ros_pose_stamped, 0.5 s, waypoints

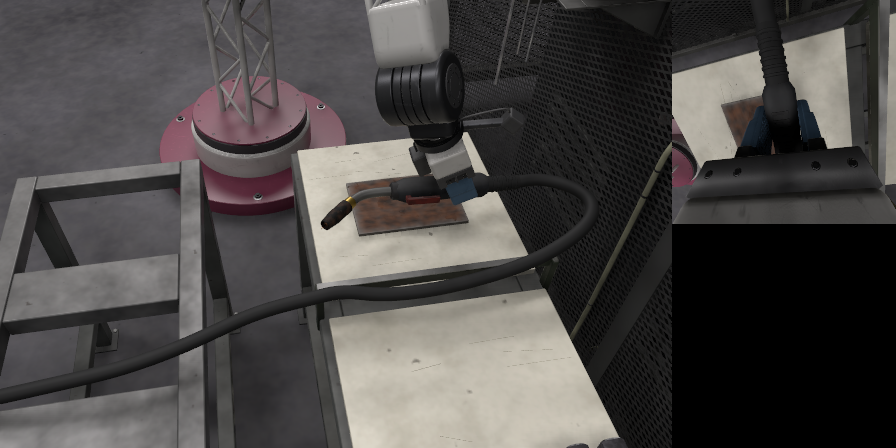R 379 810 98, -25 32 -91, 75 67 3, 33. Camera 1040 1058 736, -55 -40 -73, -58 81 0
pose: {position: {x: 0.3793, y: 0.8105, z: 0.0982}, orientation: {x: -0.397, y: -0.894, z: -0.098, w: 0.182}}
gripper: {position: 0.0329}

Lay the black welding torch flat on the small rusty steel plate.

pose: {position: {x: 0.3738, y: 0.7838, z: 0.0921}, orientation: {x: -0.396, y: -0.893, z: -0.103, w: 0.190}}
gripper: {position: 0.0231}
